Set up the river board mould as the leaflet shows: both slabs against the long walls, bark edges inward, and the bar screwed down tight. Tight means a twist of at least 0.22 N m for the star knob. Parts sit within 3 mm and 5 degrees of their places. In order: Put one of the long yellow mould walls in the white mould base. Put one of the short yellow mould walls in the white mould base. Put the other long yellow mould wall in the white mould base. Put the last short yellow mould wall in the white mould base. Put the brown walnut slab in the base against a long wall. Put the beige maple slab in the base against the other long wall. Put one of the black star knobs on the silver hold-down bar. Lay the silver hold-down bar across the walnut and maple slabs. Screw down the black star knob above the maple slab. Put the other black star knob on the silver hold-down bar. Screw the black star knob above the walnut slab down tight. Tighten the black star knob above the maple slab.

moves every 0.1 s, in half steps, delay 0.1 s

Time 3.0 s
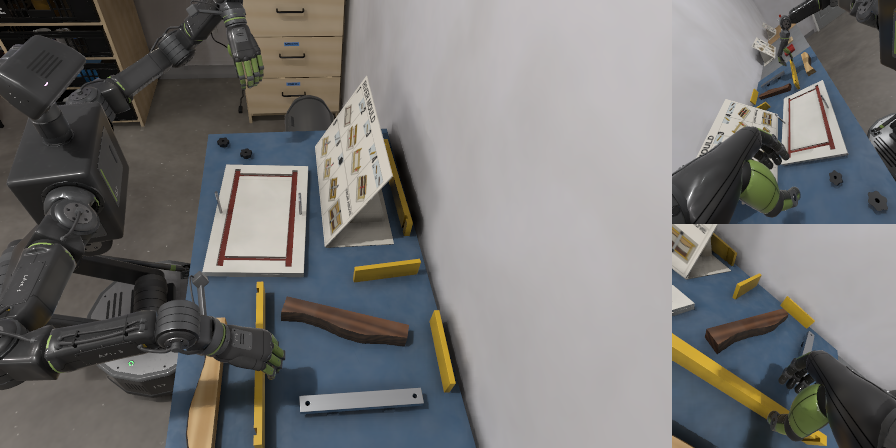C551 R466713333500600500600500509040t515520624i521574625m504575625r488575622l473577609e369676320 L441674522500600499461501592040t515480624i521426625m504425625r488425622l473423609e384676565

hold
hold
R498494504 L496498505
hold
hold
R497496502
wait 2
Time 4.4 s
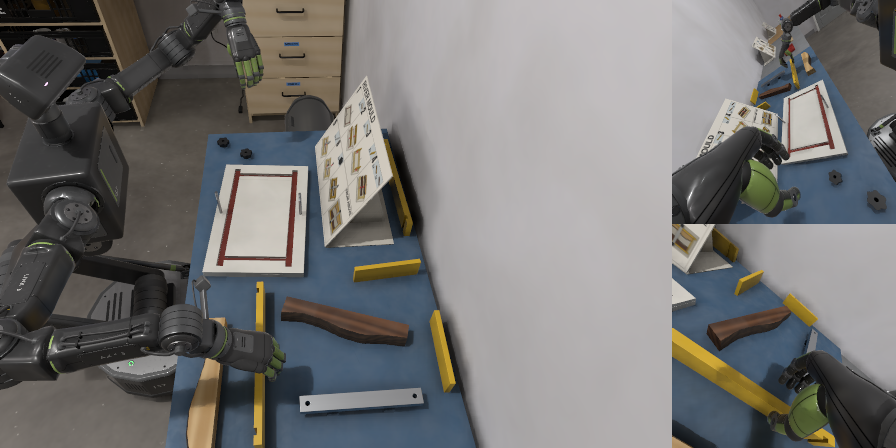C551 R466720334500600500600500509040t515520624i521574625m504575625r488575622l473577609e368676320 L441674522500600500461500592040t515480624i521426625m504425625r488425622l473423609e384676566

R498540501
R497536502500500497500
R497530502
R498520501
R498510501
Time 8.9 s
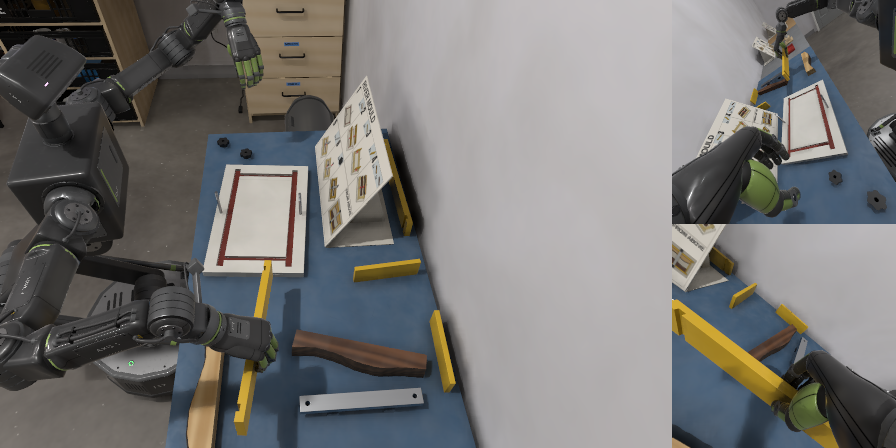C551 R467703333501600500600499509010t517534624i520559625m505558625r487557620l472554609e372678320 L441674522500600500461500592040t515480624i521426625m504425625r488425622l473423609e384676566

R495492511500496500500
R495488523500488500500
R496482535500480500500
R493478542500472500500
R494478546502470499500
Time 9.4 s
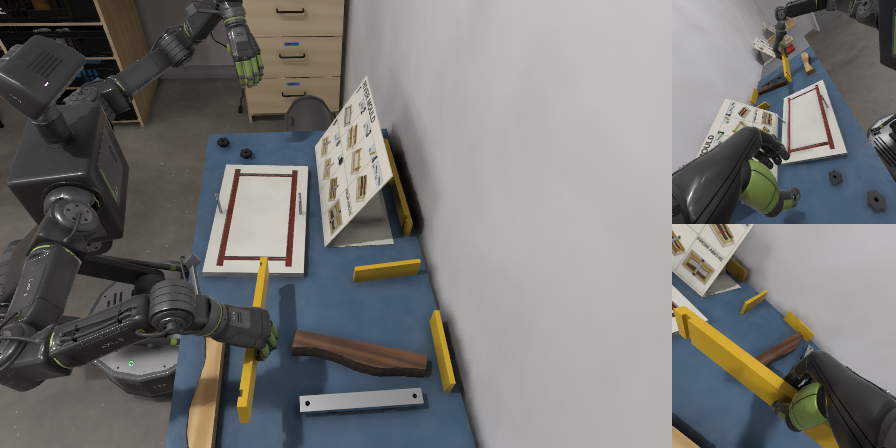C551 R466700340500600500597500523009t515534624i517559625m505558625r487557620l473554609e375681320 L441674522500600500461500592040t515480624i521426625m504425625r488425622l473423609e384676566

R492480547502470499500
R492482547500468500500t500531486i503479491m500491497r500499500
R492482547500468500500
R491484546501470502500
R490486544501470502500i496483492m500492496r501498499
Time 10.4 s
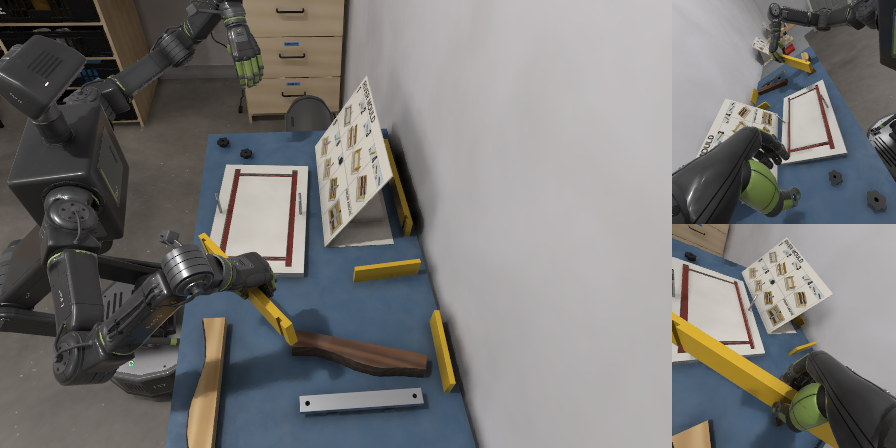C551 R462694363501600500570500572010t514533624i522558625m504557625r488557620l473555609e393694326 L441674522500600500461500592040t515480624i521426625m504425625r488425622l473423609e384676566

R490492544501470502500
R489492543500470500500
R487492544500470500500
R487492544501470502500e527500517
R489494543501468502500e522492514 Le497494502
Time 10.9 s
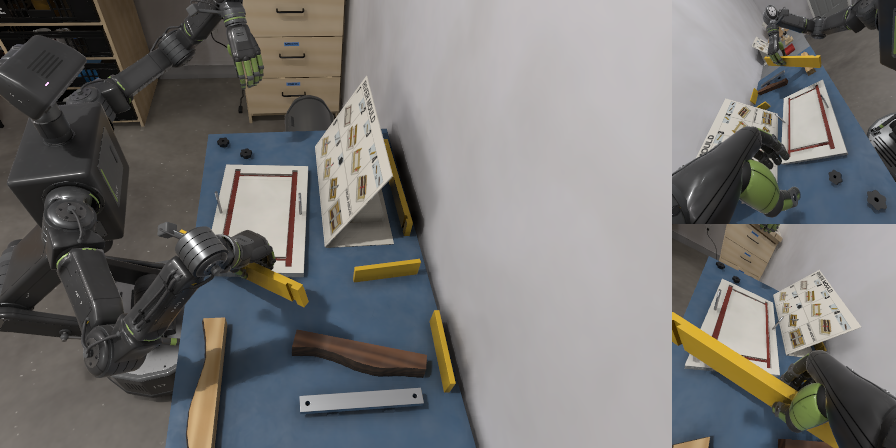C551 R459693375501600500546500589010t514533624i521558625m504558625r488557620l473555609e402698331 L441674522500600500461500592040t515480624i521426625m504425625r488425622l473423609e384676566

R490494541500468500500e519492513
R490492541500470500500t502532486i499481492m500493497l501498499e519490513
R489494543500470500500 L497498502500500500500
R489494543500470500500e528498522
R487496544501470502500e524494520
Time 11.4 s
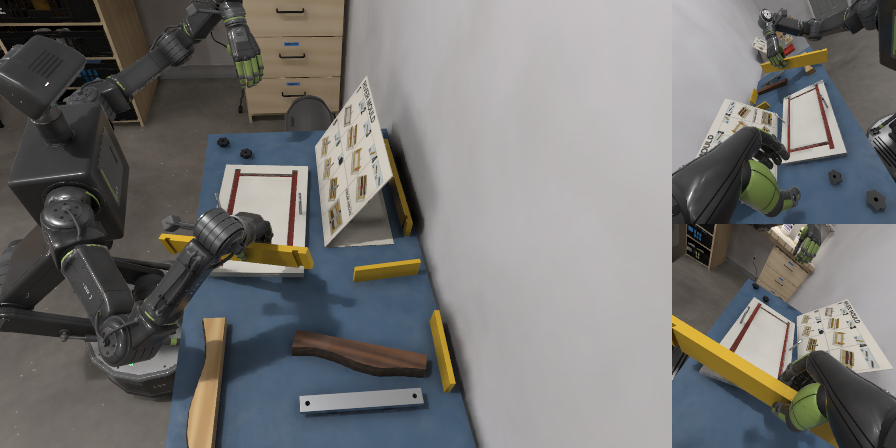C551 R457693386501600500518500598010t515532624i525558625m504557625r488557620l473555609e409695336 L441674522500600500461500592040t515480624i521426625m504425625r488425622l473423609e383676566

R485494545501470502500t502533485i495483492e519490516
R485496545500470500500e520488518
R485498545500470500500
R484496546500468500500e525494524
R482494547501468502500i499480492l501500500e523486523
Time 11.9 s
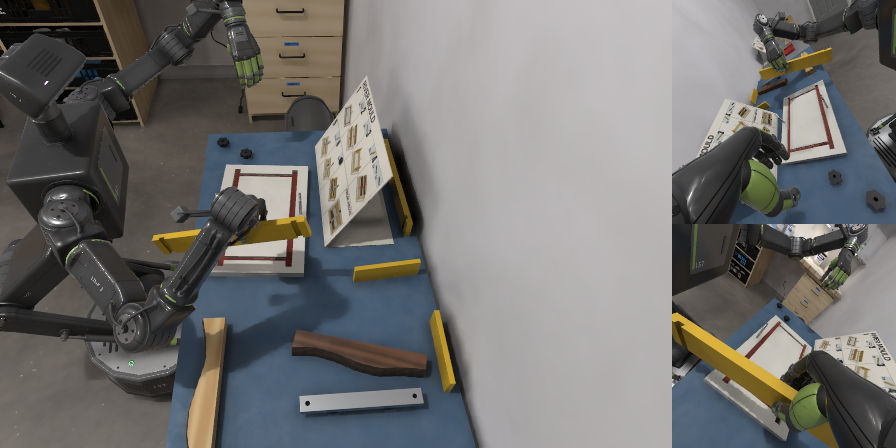C551 R454693399501600500488500599010t515533624i521559625m503557625r488557620l473554608e415693341 L441673522500600500461500592040t515480624i521426625m504425625r488425622l473423609e383675566

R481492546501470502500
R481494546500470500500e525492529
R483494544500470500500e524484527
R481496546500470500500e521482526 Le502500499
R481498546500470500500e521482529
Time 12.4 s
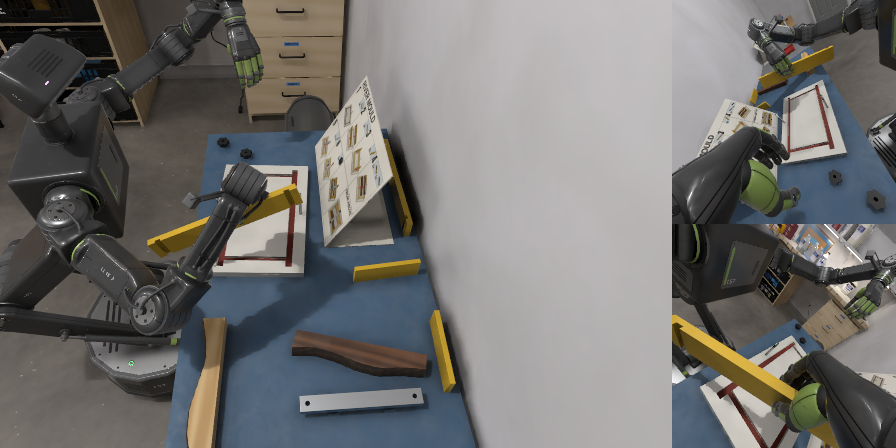C551 R450692411500600500460500592010t515533624i522559626m503557625r488557620l474555609e421690348 L441674522500600500461500592040t515480624i521426625m504425625r488425622l473423609e383675566

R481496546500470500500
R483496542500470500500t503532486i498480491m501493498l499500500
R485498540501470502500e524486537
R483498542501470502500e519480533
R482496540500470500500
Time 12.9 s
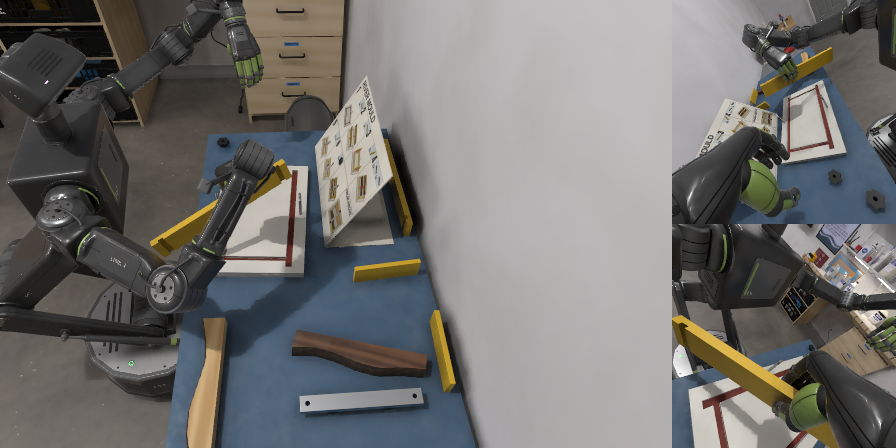C551 R445692424500600501433500574010t515534624i518559626m503558626r488556620l473555609e429685359 L441673522500600500461500592040t515480624i521426625m504425625r488425622l473423609e383675566

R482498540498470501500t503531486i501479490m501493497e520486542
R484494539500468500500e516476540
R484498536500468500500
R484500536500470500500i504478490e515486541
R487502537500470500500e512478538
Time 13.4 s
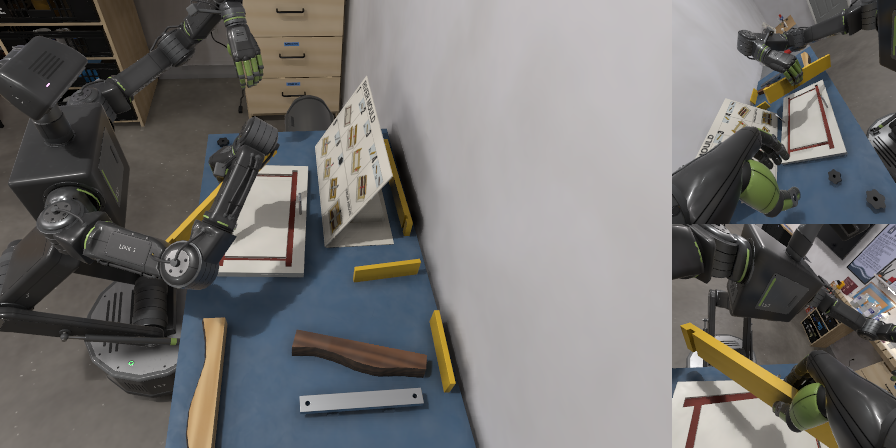C551 R441693434500600500415500553010t514534624i516559625m504558626r488556620l473555609e433682368 L441674522500600500461500592040t515480624i521426625m504425625r488425622l473423609e383676566

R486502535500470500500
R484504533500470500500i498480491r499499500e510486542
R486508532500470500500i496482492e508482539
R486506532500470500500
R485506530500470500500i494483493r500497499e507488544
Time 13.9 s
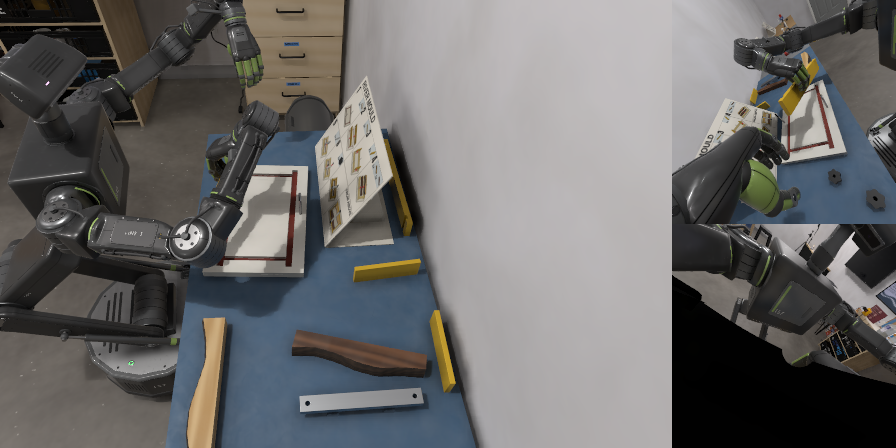C551 R438695444500600500404500527010t516533624i524558625m504558626r487558621l473556609e436678378 L441673522500600500461500592040t515480624i521426625m504425625r488425622l473423609e383675566

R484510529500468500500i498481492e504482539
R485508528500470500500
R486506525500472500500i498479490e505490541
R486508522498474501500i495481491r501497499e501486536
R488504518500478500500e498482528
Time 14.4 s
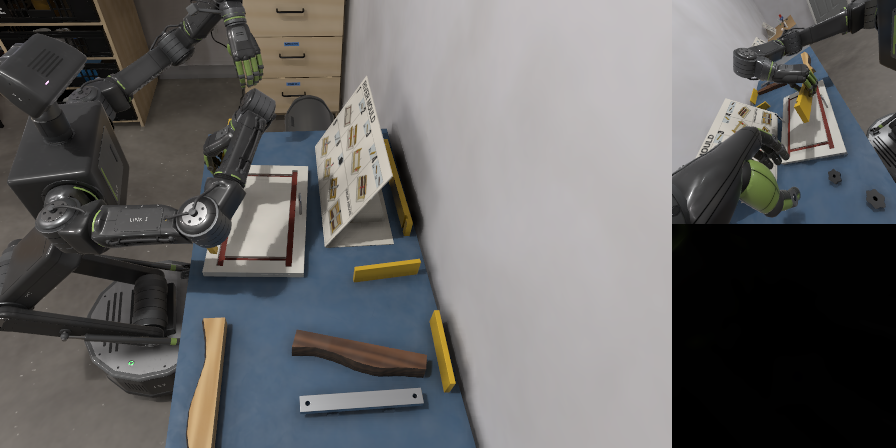C551 R434698452500600500400500498010t516533624i524558625m504558626r487557621l473556609e437675390 L441674522500600500461500592040t515480624i521426625m504425625r488425622l473423609e383675566

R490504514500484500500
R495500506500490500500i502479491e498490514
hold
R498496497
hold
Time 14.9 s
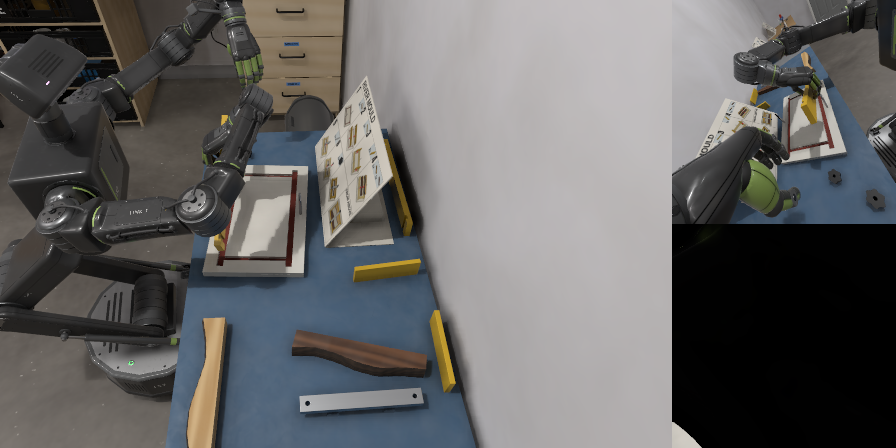C551 R433699455499600500401499487010t514533624i522558625m504558626r488557621l473555609e437671394 L440674523500600500461500592040t515480624i521426625m504425625r488425622l473423609e383675566

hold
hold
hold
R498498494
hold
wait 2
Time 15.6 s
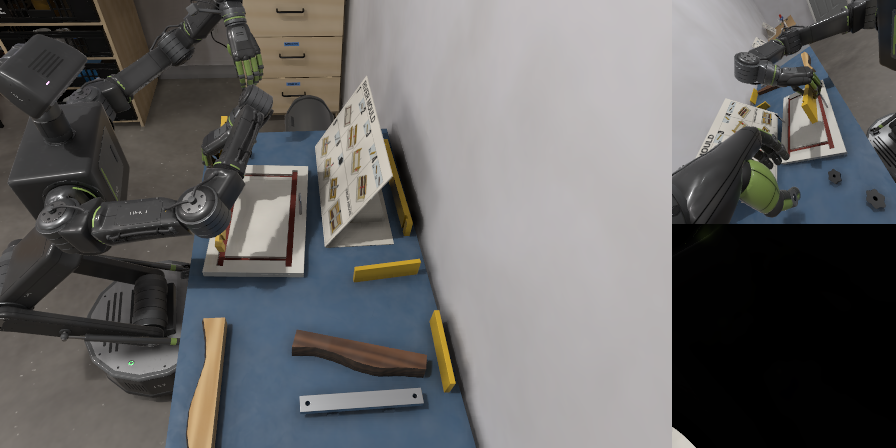C551 R433700454499600500401499487010t515533624i523558625m504558626r488557621l473556609e437672394 L441674522500600500461500592040t515480624i521426625m504425625r488425622l473423609e383675566

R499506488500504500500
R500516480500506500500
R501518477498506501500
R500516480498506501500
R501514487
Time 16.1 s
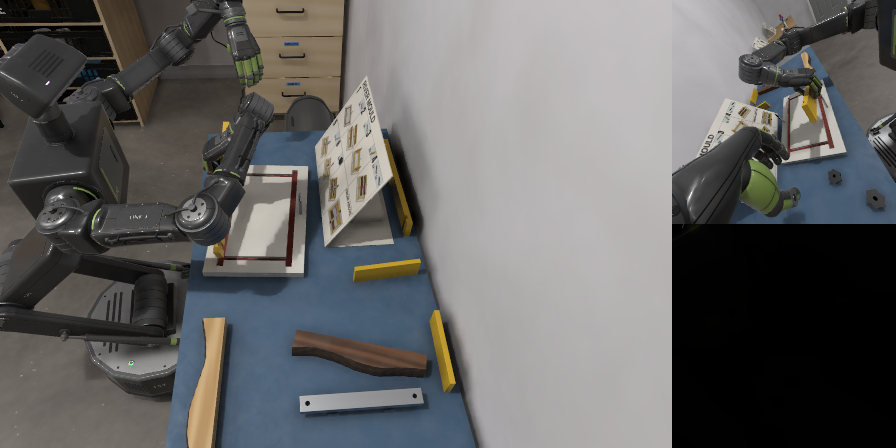C551 R433703451499600500400499491010t515533624i523558625m504558626r488557621l473556609e437674389 L441674522500600500461500592040t515480624i521426625m504425625r488425622l473423609e383675566

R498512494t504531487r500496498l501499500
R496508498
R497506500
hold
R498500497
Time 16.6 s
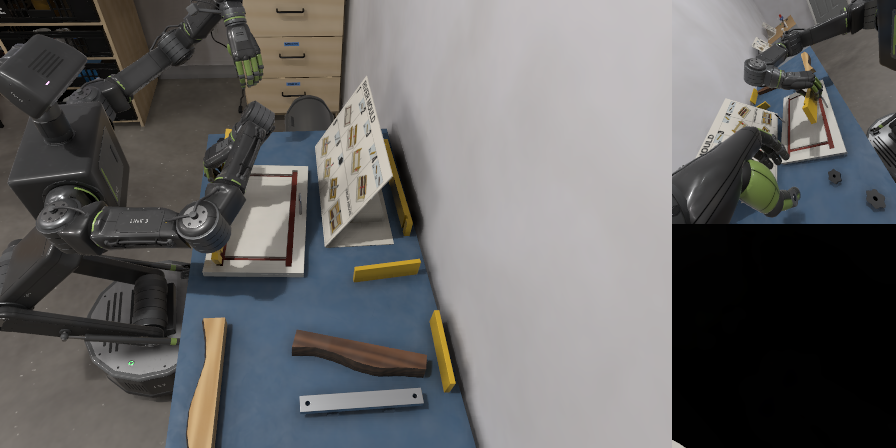C551 R433707450499600500400499492010t516533624i523558625m504558626r487556620l474555609e437676388 L441674522500600500461500592040t515480624i521426625m504425625r488425622l473423609e383675566

R498498497
hold
hold
R500496500
hold
R500498500
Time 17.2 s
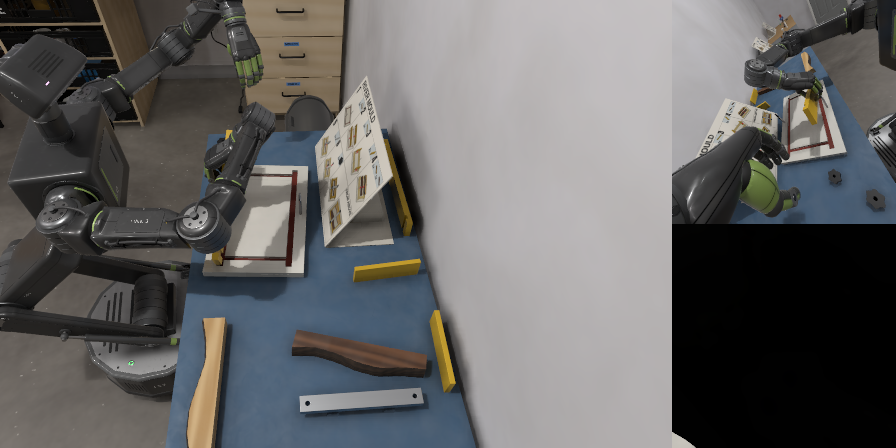C551 R434707450498600500400498492010t516533624i523558625m504558626r487556620l474555609e437676388 L441674522500600500461500592040t515480624i521426625m504425625r488425622l473423609e383675566

R500498500
R500498500
hold
R500498500
hold
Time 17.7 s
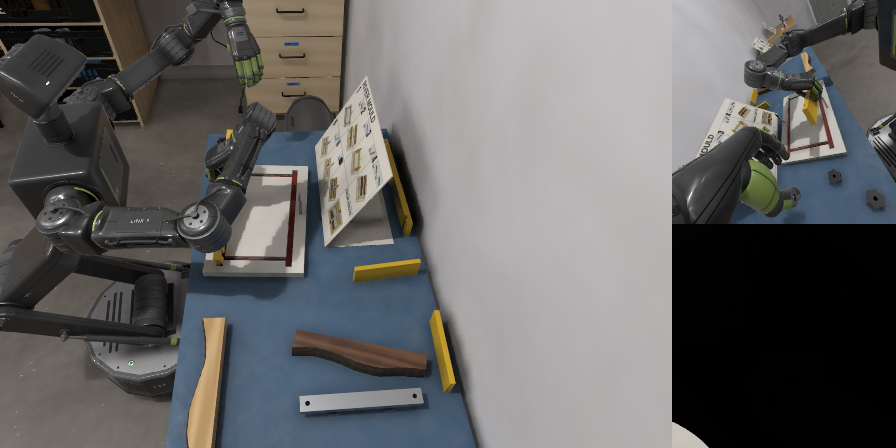C551 R434707450498600500400498492010t516533624i523558625m504558626r487556620l474555609e437677388 L441674522500600500461500592040t515480624i521426625m504425625r488425622l473423609e383675566

R500498500
R500500497i497479490r501497499l499499500
hold
R499500498
R499500498i504481492l500498499
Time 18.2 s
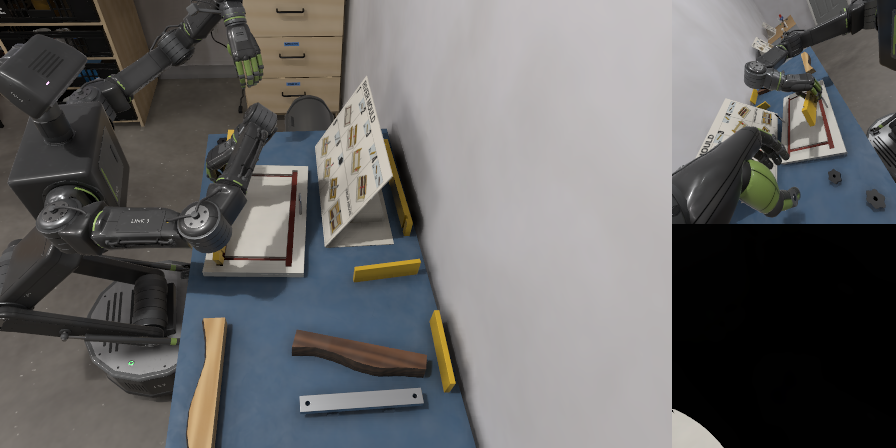C551 R435708450499600500400499492010t514533624i516558625m504558626r488556620l473555609e437677389 L441674522500600500461500592040t515480624i521426625m504425625r488425622l473423609e383675566

R498500497
hold
hold
R497498500502502499500i501480491l500499500
hold
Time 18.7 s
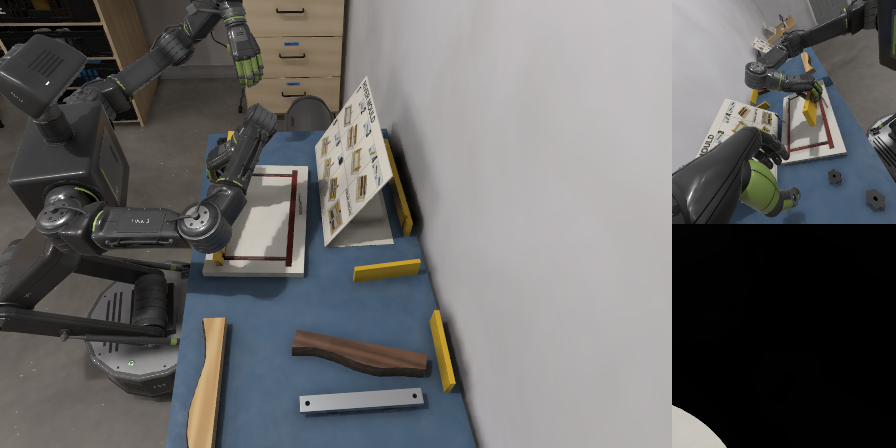C551 R435709450499600500400499493010t516533624i520558625m504558626r488556620l473554609e437677388 L441674522500600500461500592040t515480624i521426625m504425625r488425622l473423609e383675566

hold
R496498501500498500500
R492502503499496498500
R490506507500496497500
R490510510500496497500t500531486e500498507
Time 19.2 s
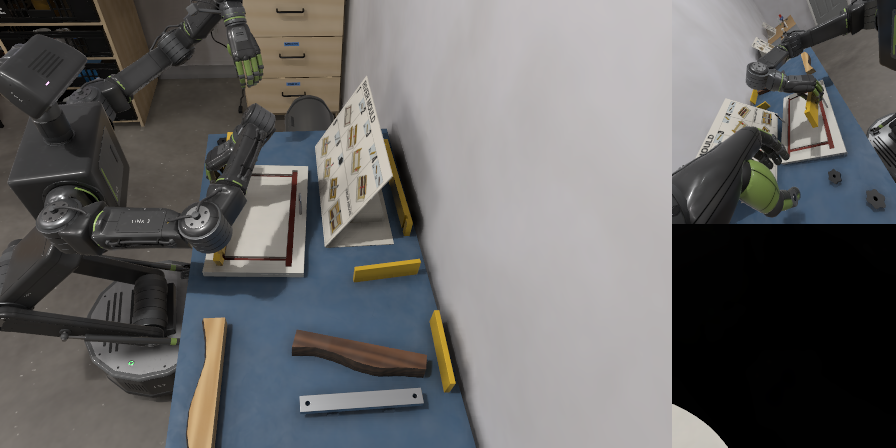C551 R434710451500600500400500491010t517533625i523558625m504557626r488556620l473554609e437678389 L441674522500600500461500592040t515480624i521426625m504425625r488425622l473423609e383675566

R493512507
R497512507500498500500
R497514507l502499500
R499516506
R499516506
